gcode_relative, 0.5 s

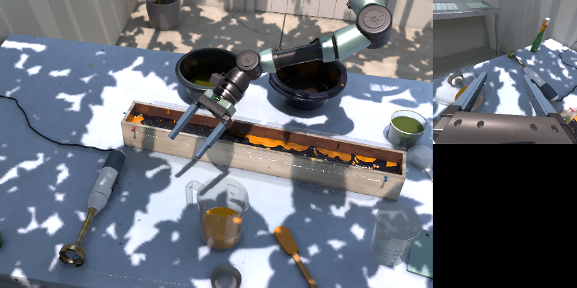R 565 -287 210, 72 -50 -49, -58 -82 -1, 80. Camera 1489 -66 1143, -70 -11 -70, -17 98 1

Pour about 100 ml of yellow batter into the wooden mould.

G91 G1 X-15.2 Y40.0 Z-54.6 A5.4 B9.4 C10.9 S80.0
